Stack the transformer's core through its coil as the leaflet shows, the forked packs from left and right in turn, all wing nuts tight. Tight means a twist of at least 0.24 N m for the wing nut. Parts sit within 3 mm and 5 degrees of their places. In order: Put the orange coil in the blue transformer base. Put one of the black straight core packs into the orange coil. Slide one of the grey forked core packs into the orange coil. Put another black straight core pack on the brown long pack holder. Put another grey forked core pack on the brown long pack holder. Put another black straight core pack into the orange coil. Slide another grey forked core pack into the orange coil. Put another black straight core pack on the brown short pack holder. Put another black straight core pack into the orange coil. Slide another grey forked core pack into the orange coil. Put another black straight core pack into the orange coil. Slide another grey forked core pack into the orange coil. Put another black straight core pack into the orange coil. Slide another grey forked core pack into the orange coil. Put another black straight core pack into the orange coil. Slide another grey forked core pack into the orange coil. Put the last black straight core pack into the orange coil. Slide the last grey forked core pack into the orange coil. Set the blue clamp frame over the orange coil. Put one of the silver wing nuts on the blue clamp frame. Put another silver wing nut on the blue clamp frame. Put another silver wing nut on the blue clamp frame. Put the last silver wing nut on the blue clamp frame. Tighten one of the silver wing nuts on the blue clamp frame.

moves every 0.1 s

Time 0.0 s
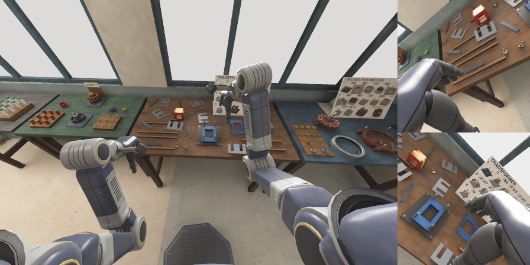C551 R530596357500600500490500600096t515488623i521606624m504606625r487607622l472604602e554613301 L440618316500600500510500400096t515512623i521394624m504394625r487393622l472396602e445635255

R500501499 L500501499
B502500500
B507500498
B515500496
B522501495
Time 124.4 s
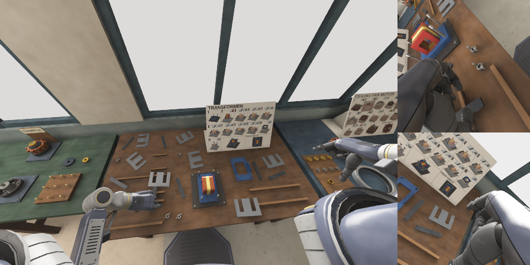C550 R616600305500600500481500598072t515488623i515605624m506543574r490540566l479539560e602612243 L447667283499599513400500491018t517476607i517430608m506456574r490460566l479461559e433622205

hold
hold
hold
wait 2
L500504499
L500505499
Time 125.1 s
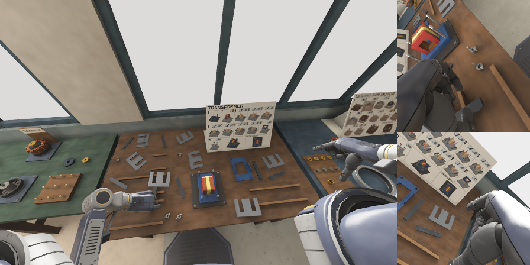C550 R616600305500600500481500598072t515488623i515605624m506543574r490540566l479539560e602612243 L447667283499599512400500491018t517476607i517430608m506456574r490460566l479461559e433622204

hold
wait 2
Lt500500501i500499502m500500501
Lt501505508i500492511m500499512
Lt501518516i501478517m499490532
Lt501528516i504470514m499461547
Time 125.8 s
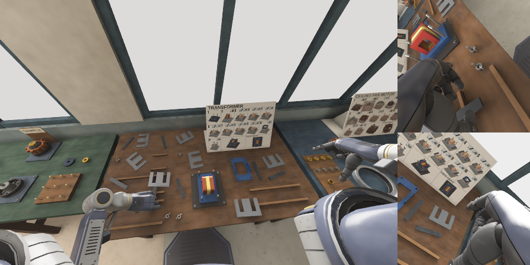C550 R616600305500600500481500598072t515488623i515605624m506543574r490540566l479539560e602612243 L447667283499599512400500491029t518482616i517420620m506456588r490460566l479461559e433622204

Lt499529508i506478506m501441537
Li506490500m501455518
Lt498509498i503495499m501474502
Lt498503499m500489500
Lm500493500
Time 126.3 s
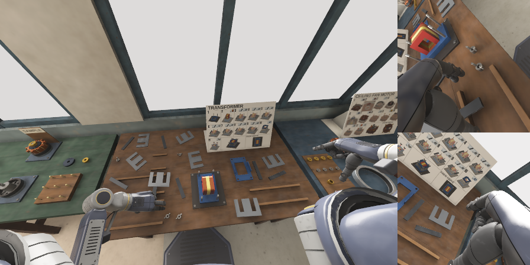C550 R616600305500600500481500598072t515488623i515605624m506543574r490540566l479539560e602612243 L447667283499599512400500491096t516512623i523395625m506397626r490460566l479461559e433622204

L499504499t499491501i500509501m500511500
L499506500t500488501i500515501m500511499
L499508500t500487501i500514501m500510500
L499509501t500488500i500511500m500511500
L499510501t500488500i500511500m500512500
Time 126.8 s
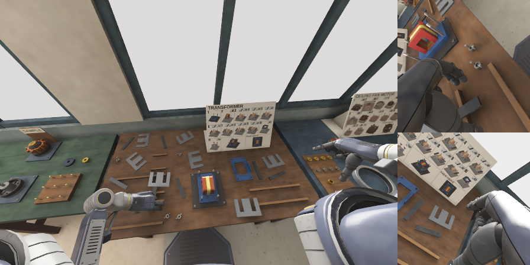C550 R616600305500600500481500598072t515488623i515605624m506543574r490540566l479539560e602612243 L447669283499599512400500491073t515497625i523411626m506408626r490460566l479461559e433622204

L498511500500500501500t500488500i500510500m500512500
L499511499t500489500i500510500m500512500
L499510499t500490500i500511500m500512500
L499508499t500491500i500505500m500505500
L500507500t500498500i500505500m500505500
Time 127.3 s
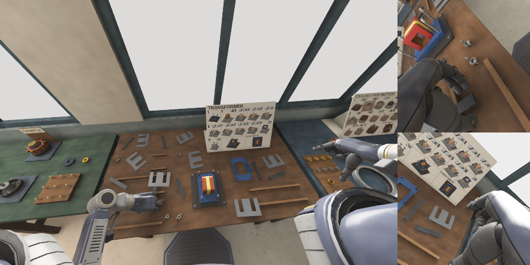C550 R616600305500600500481500598072t515488623i515605624m506543574r490540566l479539560e602612243 L446673283498599512400500491038t515480625i523427626m506427626r490460566l479461559e433622204

Lt500497500
Li500503499m500502499
L499503499t500493499i500505499m500504499r500500498l500500499
Lt500498500i501500500m501500500r500500501l500501500
Lr500500501
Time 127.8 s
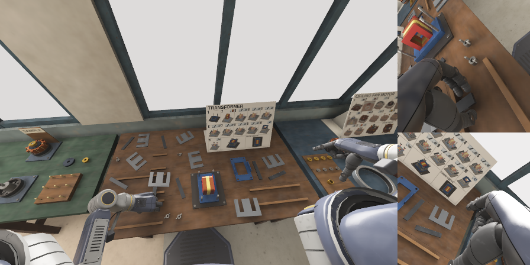C550 R616600305500600500481500598072t515488623i515605624m506543574r490540566l479539560e602612243 L446674284498599512400500491030t515475624i524431625m506430625r490460566l479461559e433622204

Li500498500r500500501l500500501
L500505498
hold
hold
hold
Lt500494500i500504500m499505500
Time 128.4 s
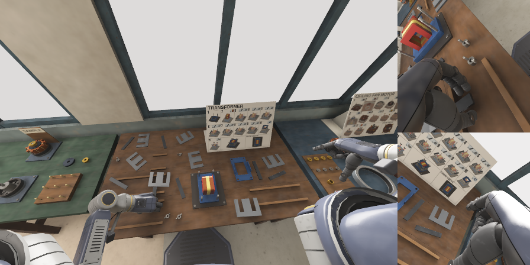C550 R616600305500600500481500598072t515488623i515605624m506543574r490540566l479539560e602612243 L446674283498599512400500491031t515476625i524430625m507429625r490460566l478461560e433622204

hold
Lt500494500i500504500m500505500
L499503499t500495500i500504500m500505500
Lt500496500i500504500m500505500
Lt500495500i500504500m500505500
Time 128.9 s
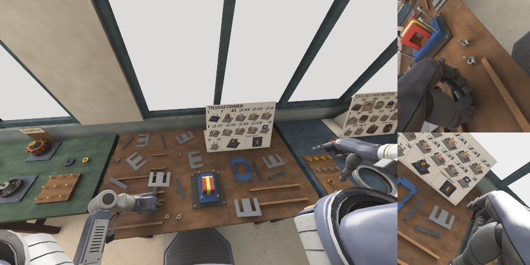C550 R616600305500600500481500598072t515488623i515605624m506543574r490540566l479539560e602612243 L446674283498599512400500491017t515469625i524436625m506437626r490460566l478461560e433622204

Lt500500499i500504500m500500499
Lt500494498i500502499m500503498
Lt501483494i499506498m500508496r500500497l501500498
Lt503473490i498510496m499513495l501500497
Lt503472489i498512496m499514495r500500497
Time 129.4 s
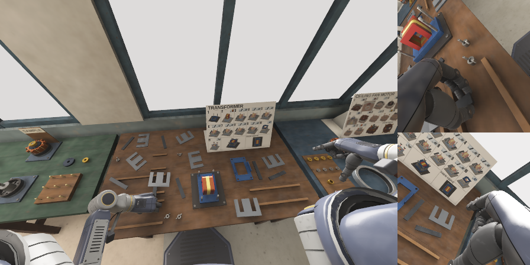C550 R616600305500600500481500598072t515488623i515605624m506543574r490540566l479539560e602612243 L446675283498599512400500491014t515466624i523438625m506438625r490460564l479461558e433622204

Lm499514494r500500497l501500497
Li498513496r500500497
Lr500500497l500500498
Lr500500497l500500498
L499502500
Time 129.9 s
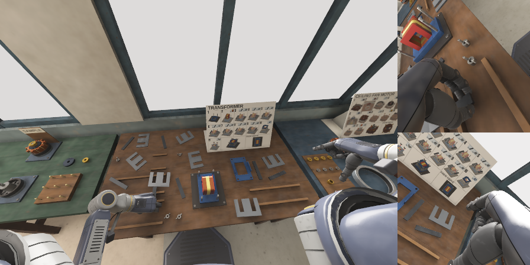C550 R616600305500600500481500598072t515488623i515605624m506543574r490540566l479539560e602612243 L446674283498599512400500491013t515466624i523438625m506438625r490460559l479461554e433622204

L499500500r500499497l500499498
L500497499
L500495499
L499494499r499499499l500499499
L499493500
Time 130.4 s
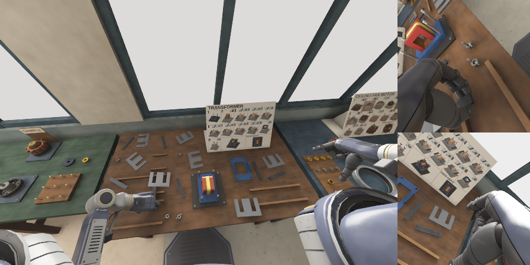C550 R616600305500600500481500598072t515488623i515605624m506543574r490540566l479539560e602612243 L446671283498599512400500491013t515466624i523438625m506438625r490459557l479459552e433622204

L500495500
Lr500499499l500499499
hold
hold
L506495501
L513487503
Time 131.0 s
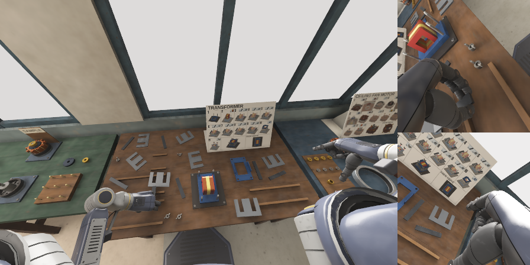C550 R616600305500600500481500598072t515488623i515605624m506543574r490540566l479539560e602612243 L447668284498599512400500491013t515466624i523438625m506438625r490458556l478458551e434622205

L519480505
L523475505
L525474505
L527478505
L531486506501500499500
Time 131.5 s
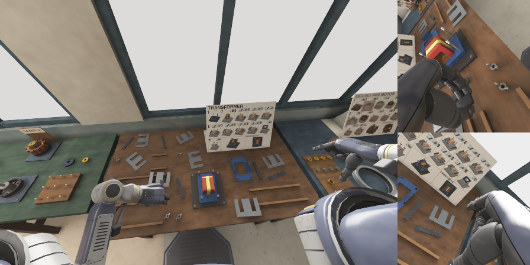C550 R616600305500600500481500598072t515488623i515605624m506543574r490540566l479539560e602612243 L460654287498599512400499491013t515466624i523438625m506438625r490458556l478458551e434624209

L535492506
L536494507502500499500
L536493507
L536494507502501499500
L536495506
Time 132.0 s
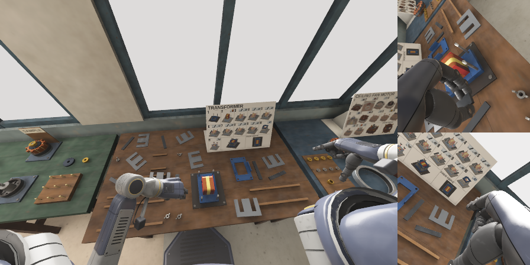C550 R616600305500600500481500598072t515488623i515605624m506543574r490540566l479539560e602612243 L480649291499599514400501491013t515466624i523438625m506438625r490458556l478458551e436627217

L536497505
L537500505501500500500
L537502505
L537501505
L537500504
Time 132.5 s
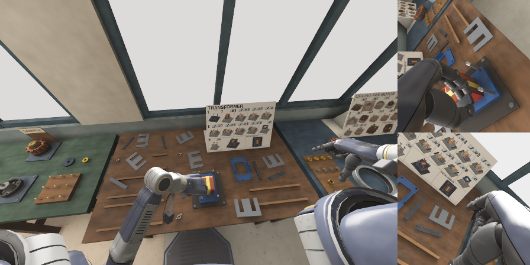C550 R615601305500600500481500598072t515488623i515605624m506543574r490540566l479539560e601612242 L501648295499599515400500492013t515466624i523438625m506438625r490458556l478458551e442630228

L537501504
L537501504
L537501504
L533504503
L528506502
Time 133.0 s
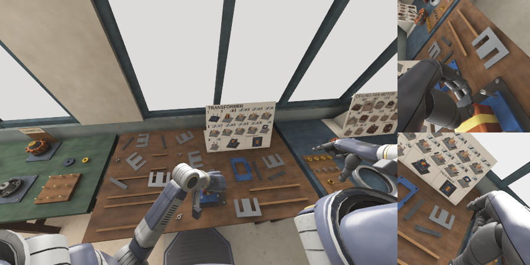C550 R615601305500600500482500598072t515488623i515605624m506543574r490540566l479539560e601612242 L521649297499599515400500492013t515466624i523438625m506438625r490458556l478458551e451631237

L520507500
L512507499
L504505499
hold
L499500499
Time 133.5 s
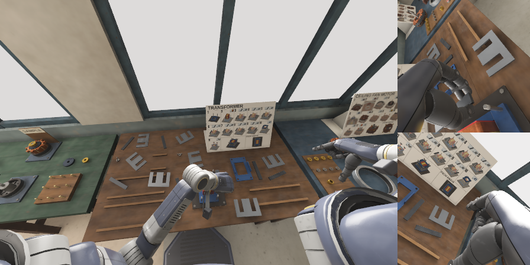C550 R615601305500600500481500598072t515488623i515605624m506543574r490540566l479539560e601612242 L528652298499599515400500492013t515466624i523438625m506438625r490458556l478458551e453631239

hold
hold
hold
L499499499
L499498499
hold
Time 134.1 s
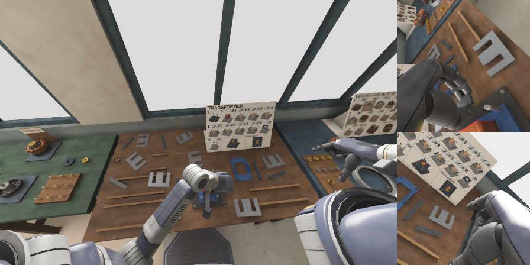C550 R615601305500600500481500598072t515488623i515605624m506543574r490540566l479539560e601612242 L528651298499599515400501492013t515466624i523438625m506438625r490458556l478458551e453630239

hold
hold
L498502499501500500500
L498503499502500500500
L498505499502500500500
L498506499503500499500
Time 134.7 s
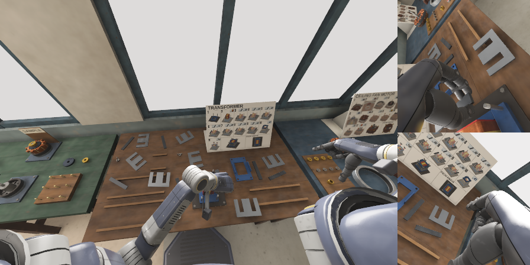C550 R615601305500600500481500598072t515488623i515605624m506543574r490540566l479539560e601612242 L527652298499599517400501492013t515466624i523438625m506438625r490458556l478458551e452631238

L497506499
L497505499502500500500
L498506499
L499507499501500500500
L499506499
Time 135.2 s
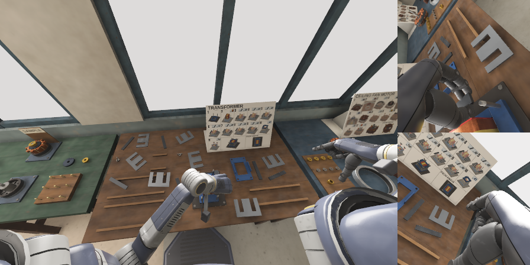C550 R615601305500600500481500598072t515488623i515605624m506543574r490540566l479539560e601612242 L527656298500598520400501492013t515466624i523438625m506438625r490458556l478458551e450631237

L499506499
L499506499
L499506499
L499506499
L499506499
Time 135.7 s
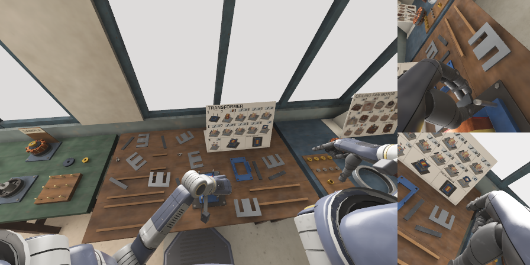C550 R615601305500600500481500598072t515488623i515605624m506543574r490540566l479539560e601612242 L526659298500598520400501492013t515466624i523438625m506438625r490458556l478458551e449631236

L499506499
L499506499
L499506499
L499506499
L500506499
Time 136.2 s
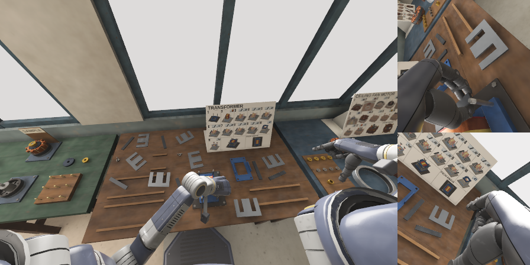C550 R615601305500600500481500598072t515488623i515605624m506543574r490540566l479539560e601612242 L526662298500598520400501492013t515466624i523438625m506438625r490458556l478458551e448631235

L500507499
L499507499
L499506499t502474489i499513495m499513494r500499500
L499505499
L499505499
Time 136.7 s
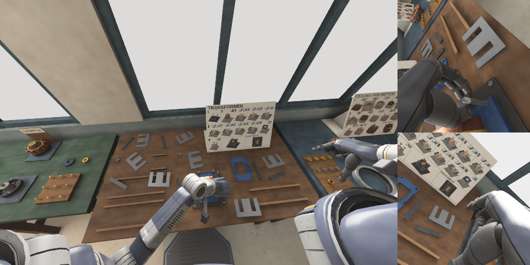C550 R615601305500600500481500598072t515488623i515605624m506543574r490540566l479539560e601612242 L526665298500598520400501492013t515466624i524438625m506438625r490457556l478458551e448631235

L500506499
L500506499
L499506499
L498505499
L499504499
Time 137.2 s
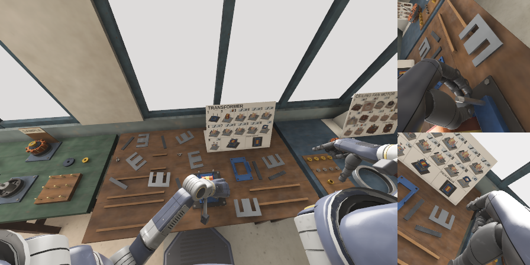C550 R615601305500600500481500598072t515488623i515605624m506543574r490540566l479539560e601612242 L526668298500598520400501492013t515466624i524439625m506438625r490457556l478458551e447631234

L499503499
hold
hold
hold
hold
L498501498
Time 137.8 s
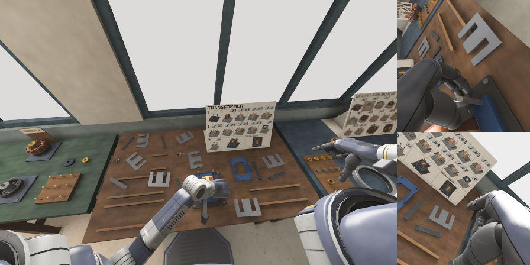C550 R615601305500600500481500598072t515488623i515605624m506543574r490540566l479539560e601612242 L526669298500598520400501492013t515466624i524439625m506438625r490457556l478458551e447631234

L497501498
L496500498
L495500498
L495500499t504474489
L496501499
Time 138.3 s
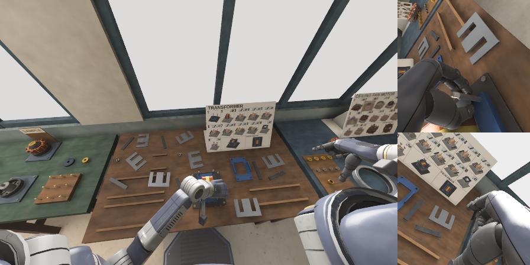C550 R615601305500600500481500598072t515488623i515605624m506543574r490540566l479539560e601612242 L525669297500598520400501492013t515466624i524438625m506438625r490457556l478458551e446631233

L497501499
L498502499
L499502499
L499503499
L499503499
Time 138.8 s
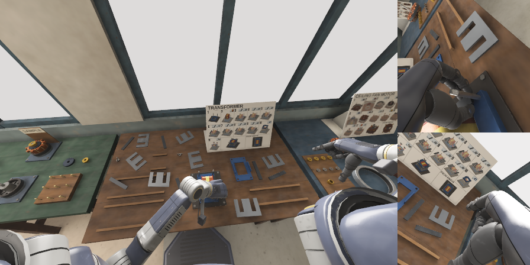C550 R615601305500600500481500598072t515488623i515605624m506543574r490540566l479539560e601612242 L524669297500598520400502492013t515466624i524438625m506438625r490457556l478458551e445631233

L499504498
L499500499
hold
hold
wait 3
L499501499t502484495i498508497m500508497
